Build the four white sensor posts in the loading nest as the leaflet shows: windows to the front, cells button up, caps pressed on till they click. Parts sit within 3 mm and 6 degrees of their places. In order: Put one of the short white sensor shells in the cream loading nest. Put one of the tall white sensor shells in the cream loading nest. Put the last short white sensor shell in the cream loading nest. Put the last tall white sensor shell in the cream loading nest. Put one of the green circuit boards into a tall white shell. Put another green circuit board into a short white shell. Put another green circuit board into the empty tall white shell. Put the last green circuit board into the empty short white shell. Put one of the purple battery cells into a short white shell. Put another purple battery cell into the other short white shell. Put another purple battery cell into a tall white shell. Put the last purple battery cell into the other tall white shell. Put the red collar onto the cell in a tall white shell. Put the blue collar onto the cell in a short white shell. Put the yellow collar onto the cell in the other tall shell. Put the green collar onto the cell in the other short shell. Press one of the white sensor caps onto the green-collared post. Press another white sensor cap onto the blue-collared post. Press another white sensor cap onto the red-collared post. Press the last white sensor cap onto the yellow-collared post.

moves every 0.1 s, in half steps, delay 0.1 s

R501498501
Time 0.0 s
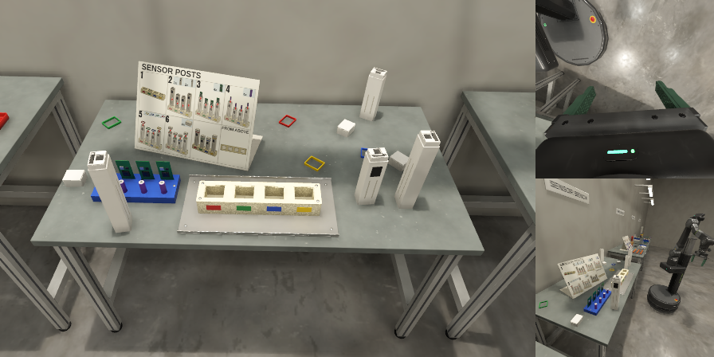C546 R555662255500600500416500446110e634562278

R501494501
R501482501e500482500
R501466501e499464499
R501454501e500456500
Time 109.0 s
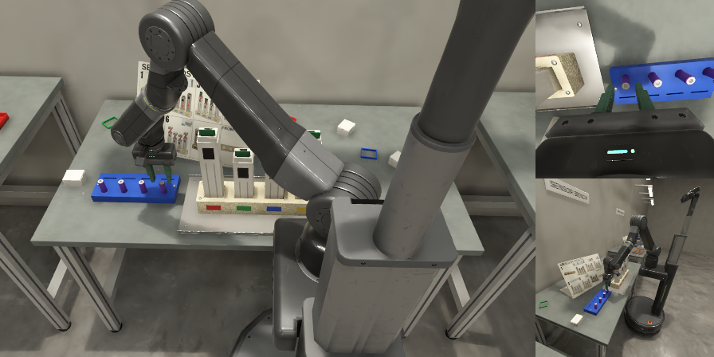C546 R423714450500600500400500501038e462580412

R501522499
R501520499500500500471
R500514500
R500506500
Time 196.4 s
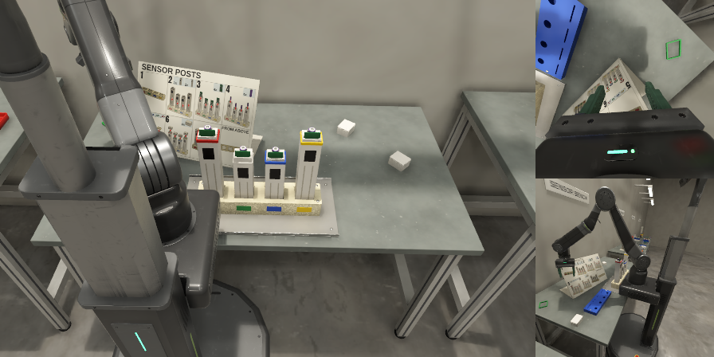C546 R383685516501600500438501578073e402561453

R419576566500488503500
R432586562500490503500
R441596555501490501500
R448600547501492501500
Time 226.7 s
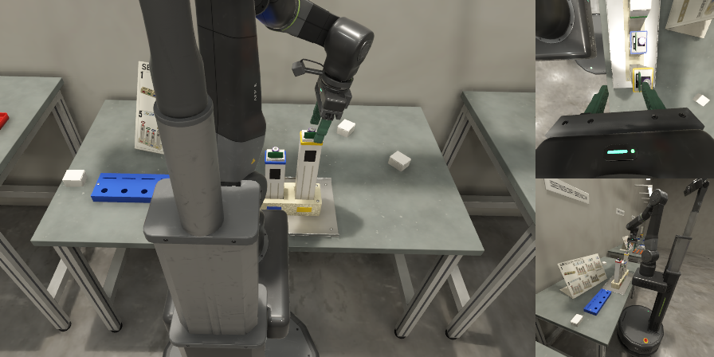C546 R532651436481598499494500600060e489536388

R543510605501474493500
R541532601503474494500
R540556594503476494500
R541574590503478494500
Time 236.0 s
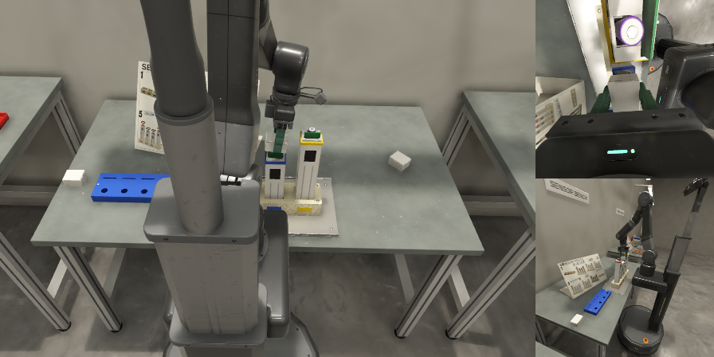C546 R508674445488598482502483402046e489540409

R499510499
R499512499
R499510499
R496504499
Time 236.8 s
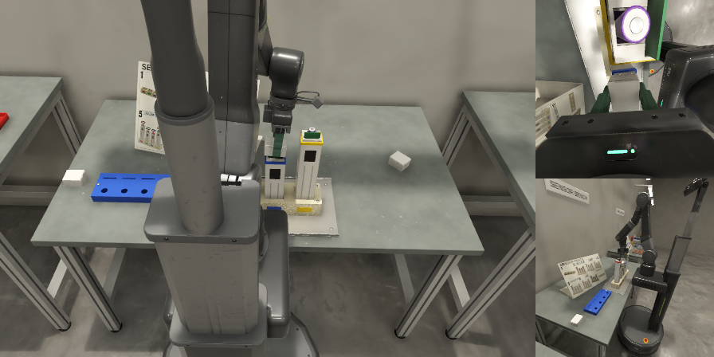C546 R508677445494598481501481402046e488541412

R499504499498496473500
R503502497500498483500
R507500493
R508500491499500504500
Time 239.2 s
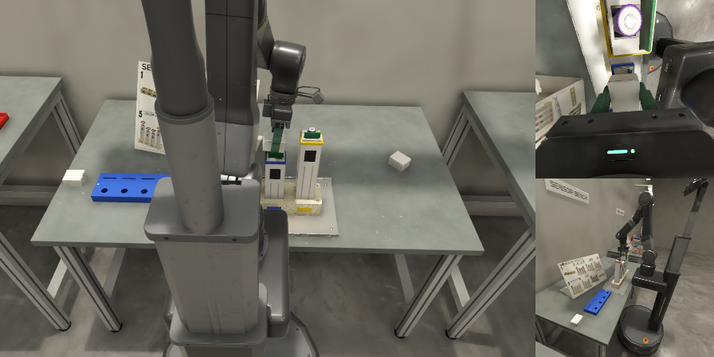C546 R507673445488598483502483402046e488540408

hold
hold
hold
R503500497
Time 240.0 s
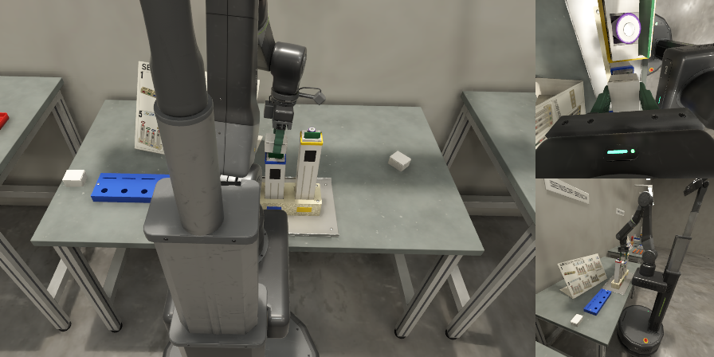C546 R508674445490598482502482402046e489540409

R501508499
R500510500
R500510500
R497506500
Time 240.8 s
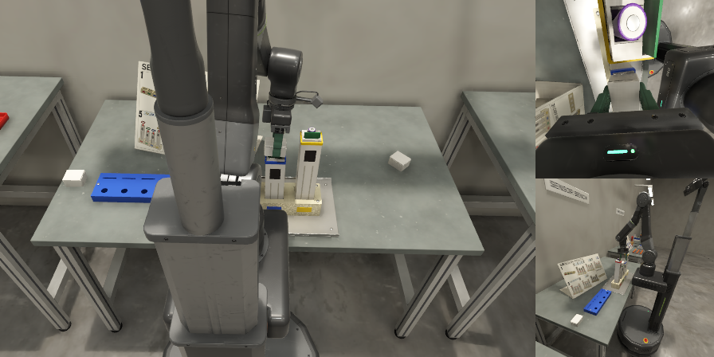C546 R508677444494598481501481402046e488541412

R496502499497496469500
R499504499498496473500
R504502496500498486500
R507500493
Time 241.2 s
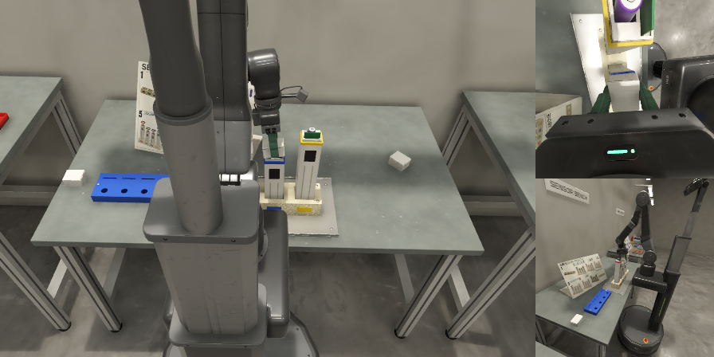C546 R507678444515597479500479402046e483541413

R508502491500500508500
R504506493499502521500
R500506497505502521500
R499506499517504511500
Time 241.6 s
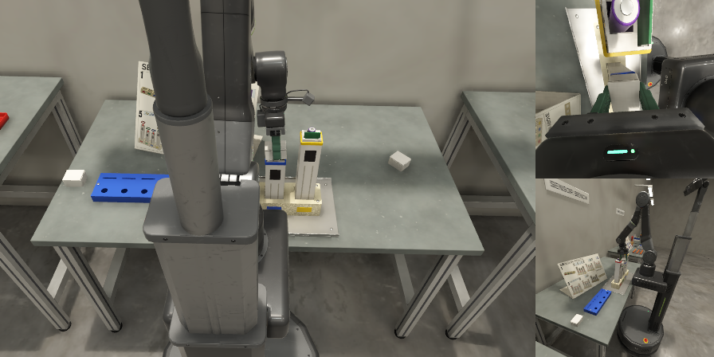C546 R509678443506598480501480402046e485541413

R496504496523504503500
R497502497523502500500
R499502499520500500500
R500502500511500500500
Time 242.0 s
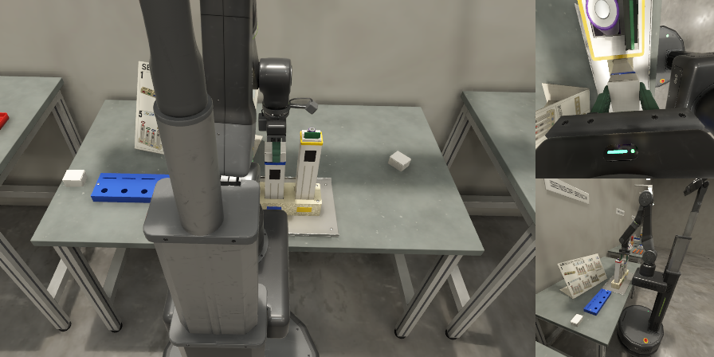C546 R508679443503600496499496400046e486540407

R500500500
hold
hold
R500502500
R499506501
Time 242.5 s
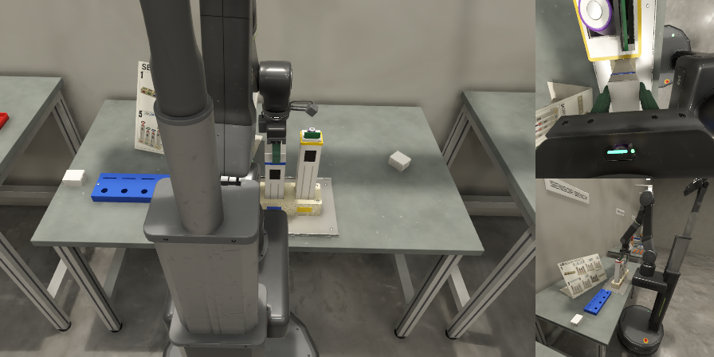C546 R508680443503600499499499400046e486539406

R499508501
R500508500
hold
hold
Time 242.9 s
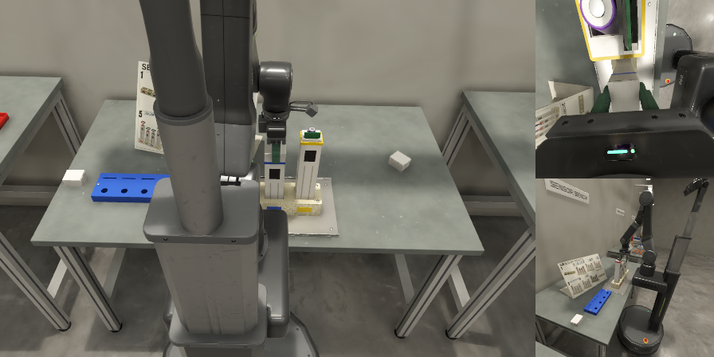C546 R508680444502600500499500400046e486539407

R500506497499500499500
R500504497499500499514
hold
hold
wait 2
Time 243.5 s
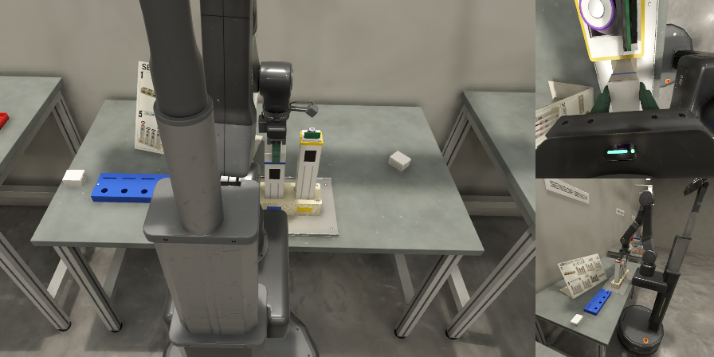C546 R508680444502600500499500400050e486539407

hold
hold
hold
hold
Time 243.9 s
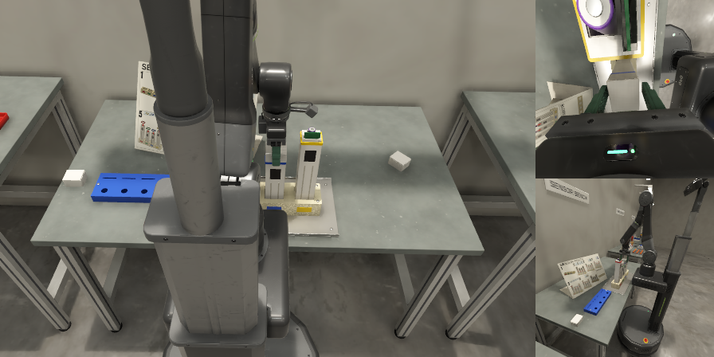C546 R508681443503600499499499400060e486540407

R499478499
R496454499
R487438499
R476432502500500500513
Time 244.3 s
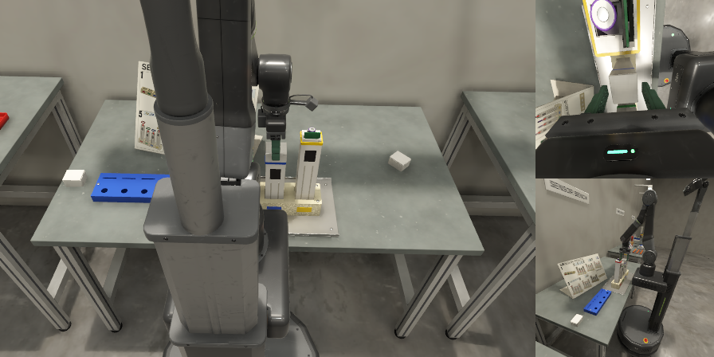C546 R507674443503600499499499400060e485538401

R444436509
R412444513
R394448514499498501500
R386448512
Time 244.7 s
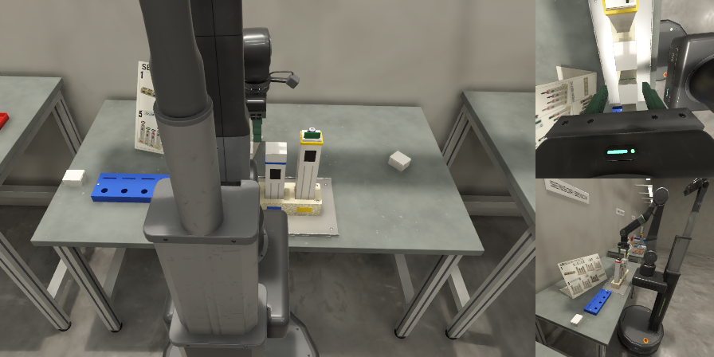C546 R493660446503600499500499400072e482536383

R380454509
R377464509500500503500
R376482513
R376500516499498504500
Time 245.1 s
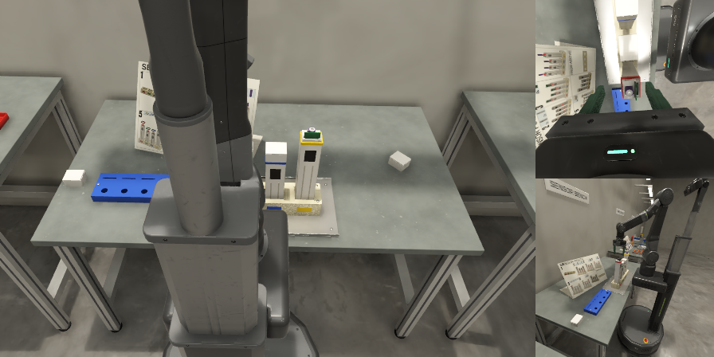C546 R466651448503600500500500400073e483536377

R381526516
R387550516
R388568514
R390576513
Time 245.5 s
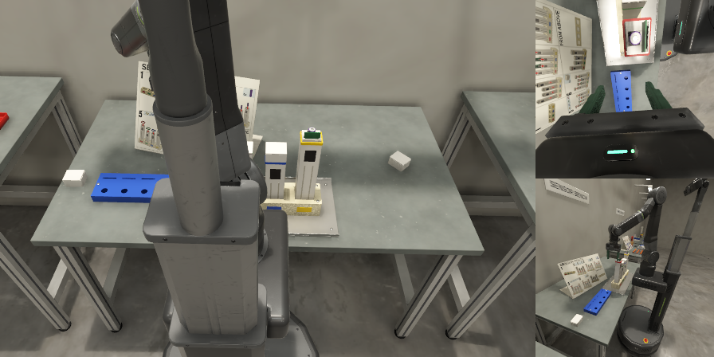C546 R440658452503600499501499400073e473537389

R390578513500498503500
R391578514
R396576513
R398574510501500504500
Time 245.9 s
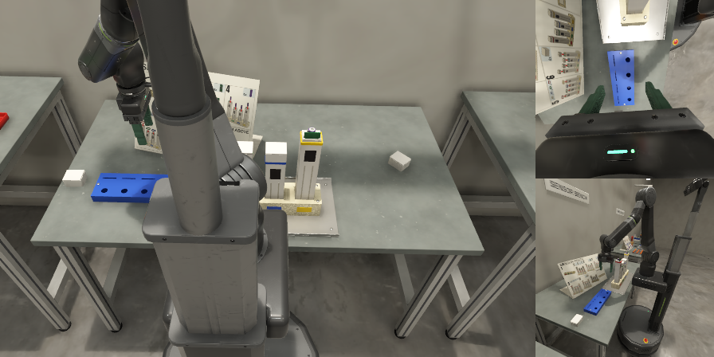C546 R416675455502600499502499400073e451544405

R398574513
R397574517
R397574520
R398572518501498501500
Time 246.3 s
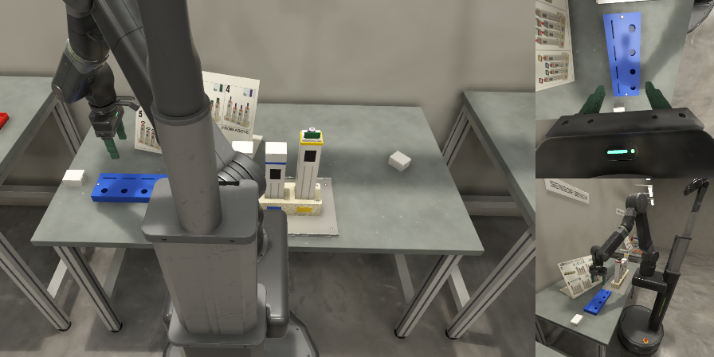C546 R393690458501600499502499400073e430556414

R397572517
R393572513
R394572509500500503500
R401570507
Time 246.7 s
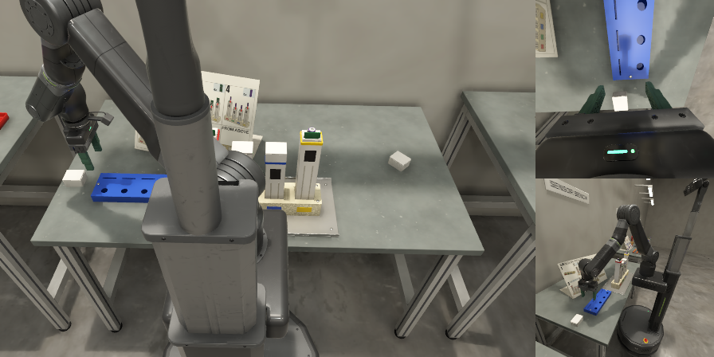C546 R369706462502600500503500400073e412573419

R412564510
R425558514500498503500
R445546511
R466530506
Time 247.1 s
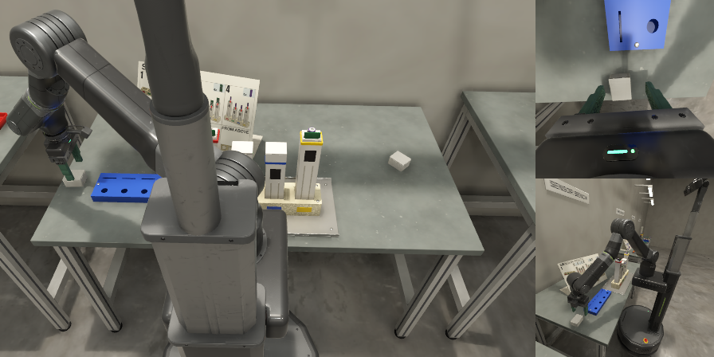C546 R350719464501600499504499400073e399591422

R480516503
R489508503
R497504500
hold
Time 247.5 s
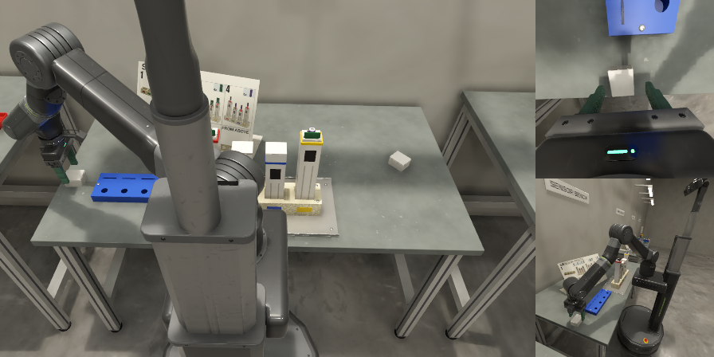C546 R346723465500600499504499400073e395598422

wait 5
R503498500
hold
hold
hold
R504516504
R507532510500502500500
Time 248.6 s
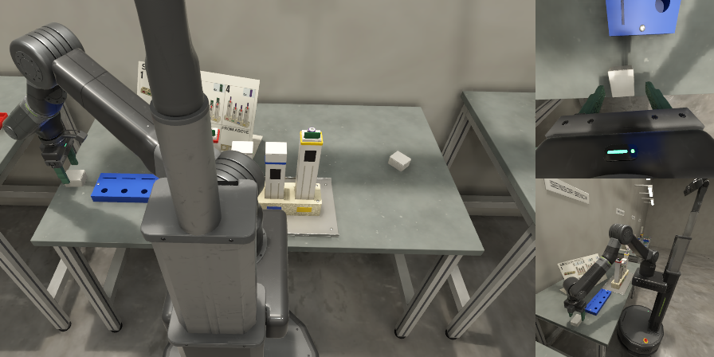C546 R346723465500600500504500400073e395598422

R506536508
R504532501501500501463
R504522499
R503512497
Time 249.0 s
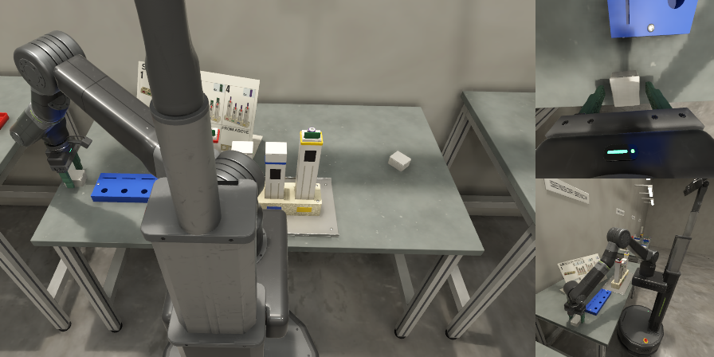C546 R347730467500600500503500400073e394603425

R501504499
hold
hold
hold
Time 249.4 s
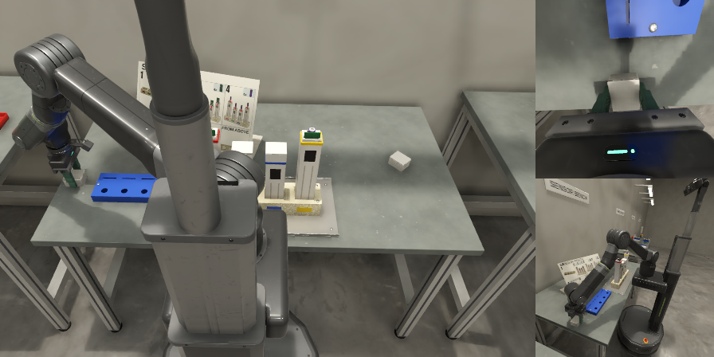C546 R347732467500600500504500400046e393604425

hold
R507480498
R517462497
R535444492499500501500
R555432486496500501500
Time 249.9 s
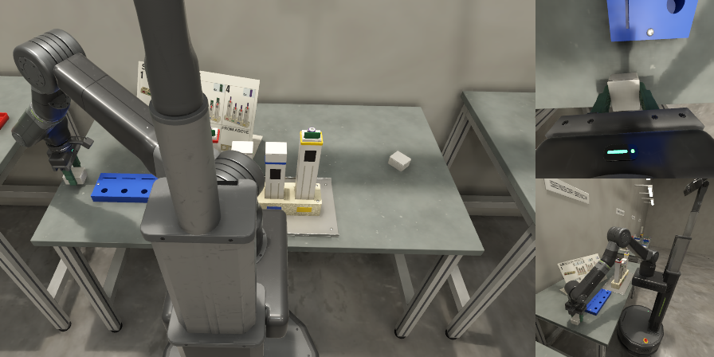C546 R349728466500600500503500400046e395600424

R576424482496500501500
R592424477496502501500
R596426476496502501500
R594426477496500501500
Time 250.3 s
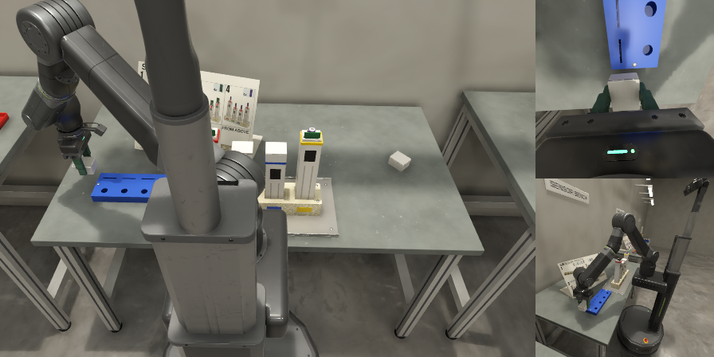C546 R365713463498600497503497400046e406581422

R596426482496500501500
R599424484496500501500
R600422486494500503500
R597420486494502503500
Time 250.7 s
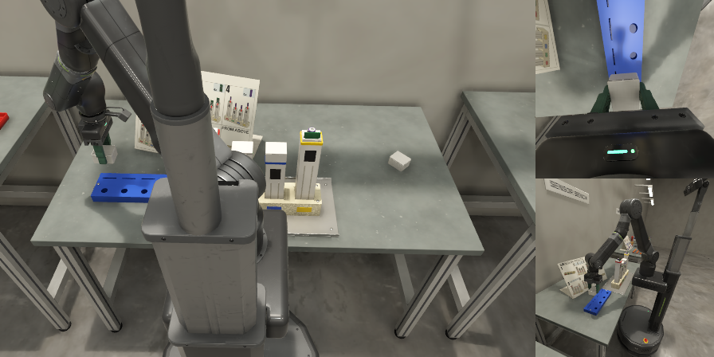C546 R386696458495600495503495400046e423563419

R597420483494502500500
R599420479494500500500
R600420480496500501500
R600420480496500501500
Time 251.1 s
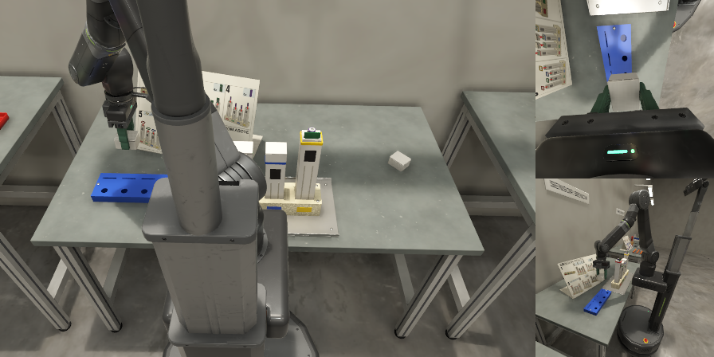C546 R407679455493599491502491400046e444548411

R599422479496500501500
R597426477496500501500
R599426479496500501500
R597428483494500500500
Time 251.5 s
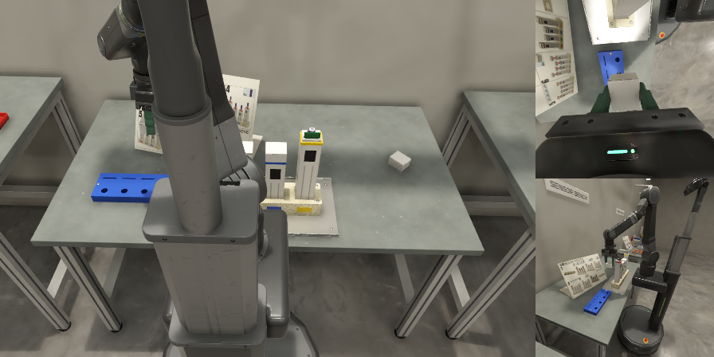C546 R429662450491599488502488401046e465539398

R595444486494500500500
R592464489496500501500
R583488489496502501500
R571508490496502501500
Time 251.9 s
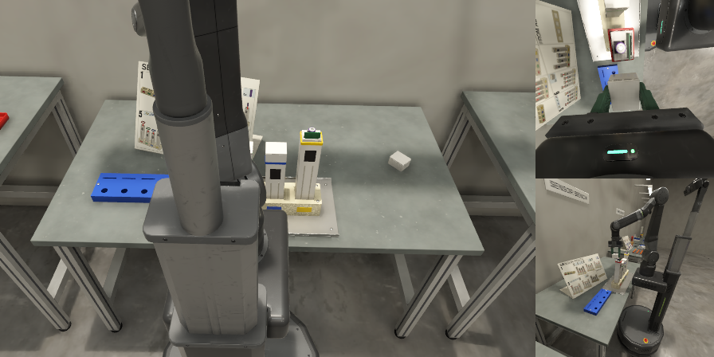C546 R450650446489598485502485401046e479536385

R549520495497500500500
R528524500
R513520501
R504512501
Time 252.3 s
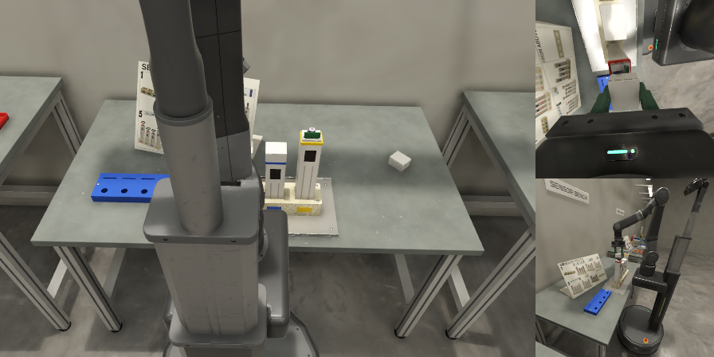C546 R461653444488598483501483401046e480536385

R503504500
hold
hold
hold
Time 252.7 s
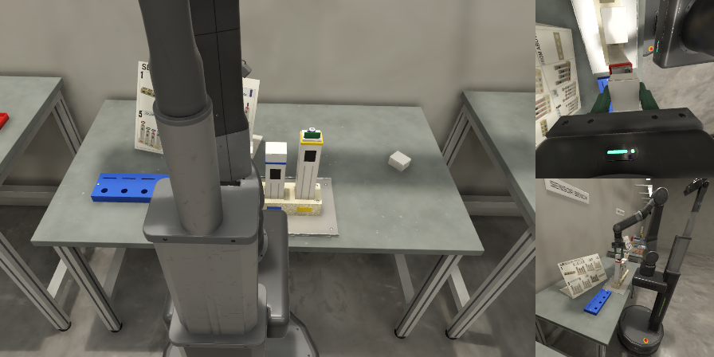C546 R462655445488598483501483401046e480536386

hold
hold
hold
hold
R500500500
hold
R500500500
R500500500
hold
R500500500
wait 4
R503500500
R506502500
R508504500
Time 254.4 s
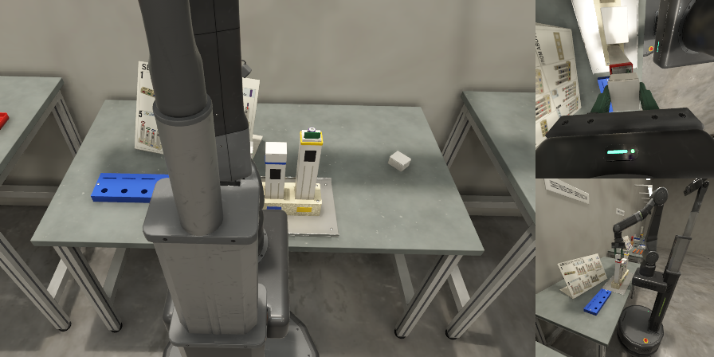C546 R462655445488598483502483401046e480536386

R510504501
R507506501499500499500
R501508501
R499510501
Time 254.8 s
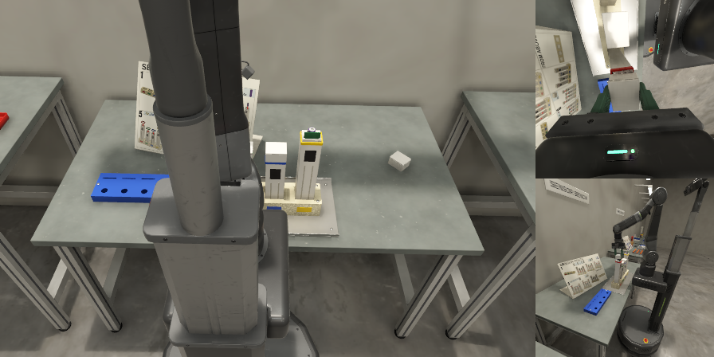C546 R464657445488598482501482402046e479536388

R499510499
R499508499
R496504499
R494502500501500496500
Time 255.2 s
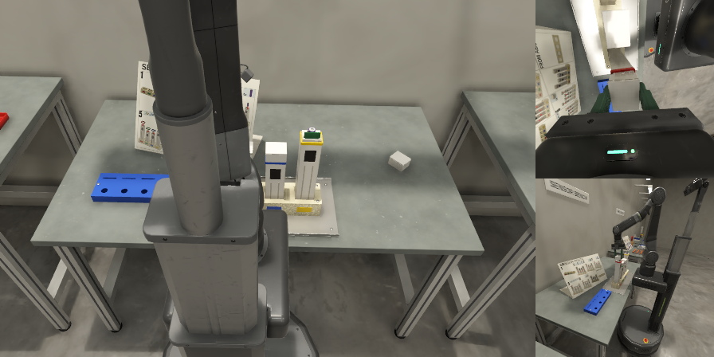C546 R463659445488598482501482402046e478536390

R497502500500498483500
R499504501498498473500
R500504503498498470500
R501502501498496473500
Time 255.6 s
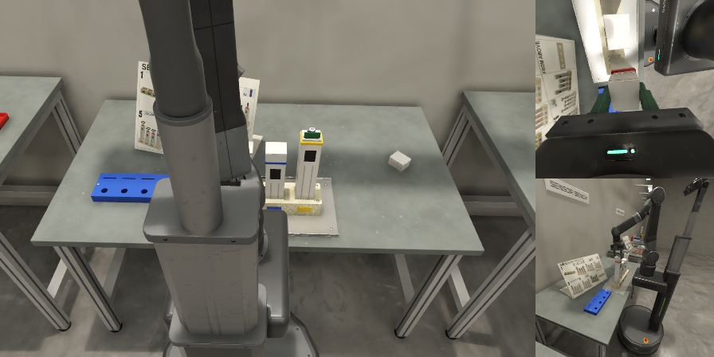C546 R463660445503598481500481402046e476537392

R504502496498498484500
R508500491499500496500
R510500493499500507500
R507502496499500518500
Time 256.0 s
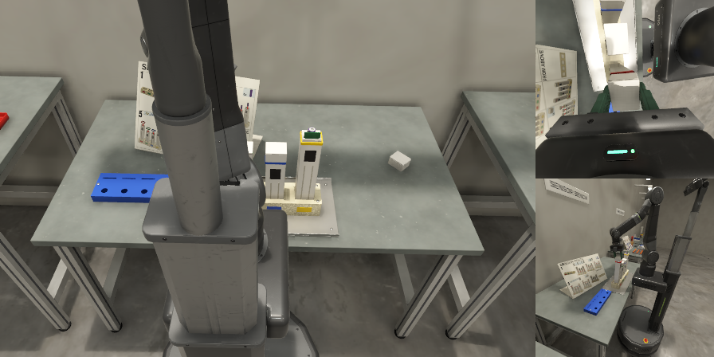C546 R464660444512597480500480402046e474537394

R503504497503502523500
R500506497514504514500
R499504496524504504500
R497502497525502500500
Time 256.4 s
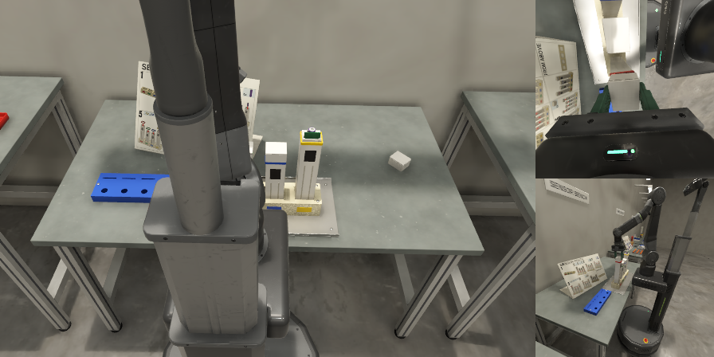C546 R464661444500599487500487401046e477536390

R499502499520502500500
R499500501511500500500
R500500500504500501500
hold
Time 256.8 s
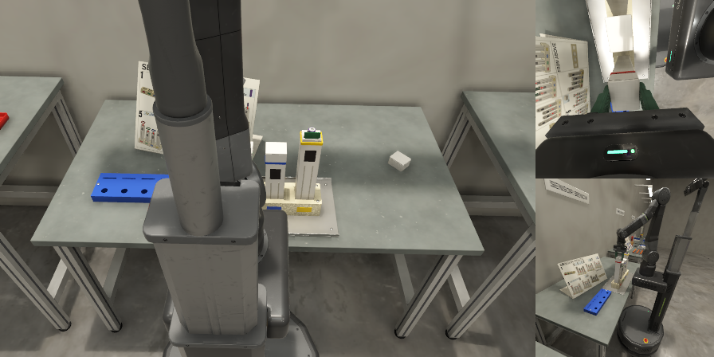C546 R464661444500600500499500400046e480536383

hold
R500502500
R499506501
R500508500
R500510500497498500500
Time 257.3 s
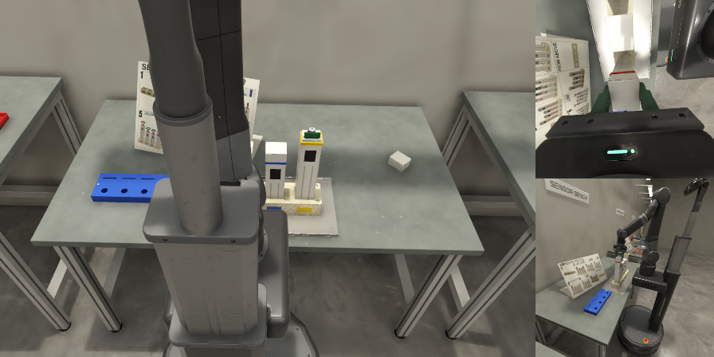C546 R463662444500600501499501400046e480536383

hold
hold
R501512499
hold
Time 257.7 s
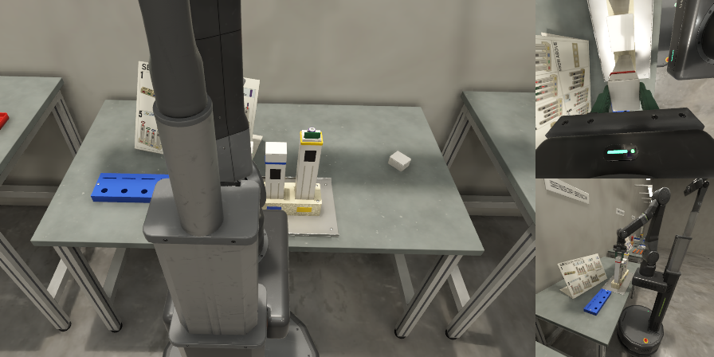C546 R463662444500600501499501400046e480536383

hold
R500514497
R499516499
R499518499
